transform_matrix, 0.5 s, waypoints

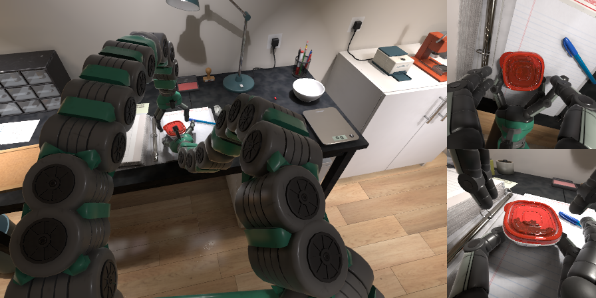R 756 157 27, 85 39 -34, 46 -88 14, 78, tips 0 -24 146, 12 95 134, -12 48 147. L 770 151 78, -1 2 -100, 42 -91 -2, 96, tips 0 57 145, 12 -56 147, -12 -56 147. Camera 28 -5 739, 66 -4 -75, -6 -100 0
right matrix: 0.247 0.459 0.853 0.756 0.280 -0.877 0.391 0.157 0.928 0.143 -0.345 0.027; gripper: 0.078; thumb: 0.000 -0.024 0.146; index: 0.012 0.095 0.134; middle: -0.012 0.048 0.147
left matrix: 0.910 0.415 -0.010 0.770 0.415 -0.909 0.021 0.151 -0.001 -0.024 -1.000 0.078; gripper: 0.096; thumb: 0.000 0.057 0.145; index: 0.012 -0.056 0.147; middle: -0.012 -0.056 0.147

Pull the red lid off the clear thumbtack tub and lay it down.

right gripper: 0.063; thumb: 0.000 -0.005 0.140; middle: -0.012 0.022 0.144
left matrix: 0.910 0.415 -0.013 0.768 0.415 -0.909 0.033 0.148 0.002 -0.036 -0.999 0.054; thumb: 0.000 0.058 0.145
